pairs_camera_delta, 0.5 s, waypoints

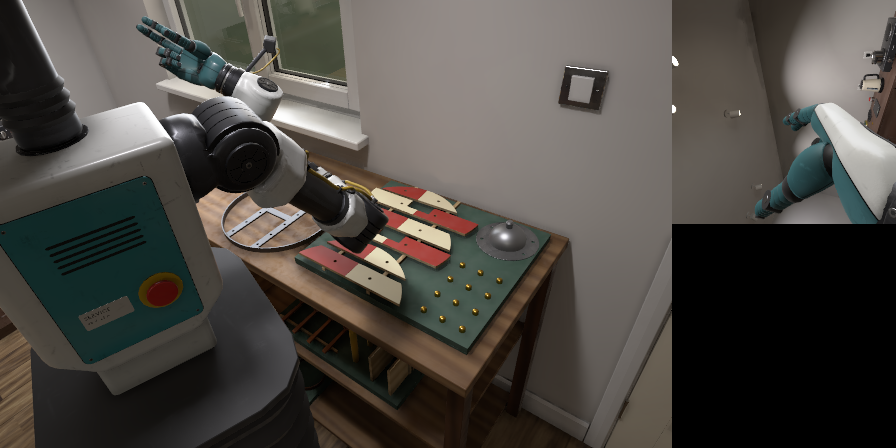R -328 -356 842, -64 -27 -72, -60 -41 69, 96, tips 15 -12 123, 23 106 124, 6 106 125, -10 40 67, -21 39 60. Base. Camera 814, -11 -79 -60

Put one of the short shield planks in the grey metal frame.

position x=+46 y=+2 z=+142 rotation rx=-51.7 ry=-2.0 rz=+15.2 thumb thumb_x=+0 thumb_y=+0 thumb_z=+0 index index_x=+0 index_y=+0 index_z=+0 ring ring_x=+0 ring_y=+0 ring_z=+0 little little_x=+0 little_y=+0 little_z=+0 | base forward=+0 left=+0 turn_left=+0.0
